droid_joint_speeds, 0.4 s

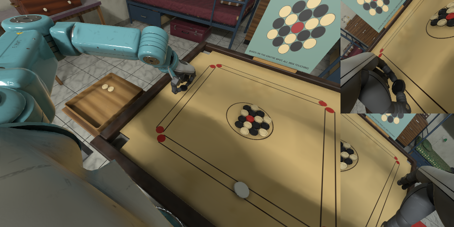R joints 86 50 -46 132 -123 105 -117, 526 -211 870, 0 0 -100, 100 0 0, 96, tips 15 -12 123, 21 106 124, 4 106 125. L joints 97 71 -83 129 53 -67 58, 539 272 771, 0 0 -100, -99 10 0, 14, tips 17 -26 106, 17 -67 108, 6 -44 65. Torso joints 105. Camera 222 49 1143, 44 40 -81, 67 -74 0

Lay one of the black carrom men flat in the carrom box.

[0.00, 0.00, 0.00, 0.00, 0.00, 0.00, 0.00, 0.00, 0.000, 0.000, 0.000, 0.000, 0.000, 0.000, 0.000, 0.000, 0.000, -0.13, 0.86, 0.04, -0.07, 0.71, 0.71, -1.30, 0.89, 0.000, 0.000, 0.000, 0.000, 0.000, 0.000, 0.000, 0.000, 0.000, 0.000]
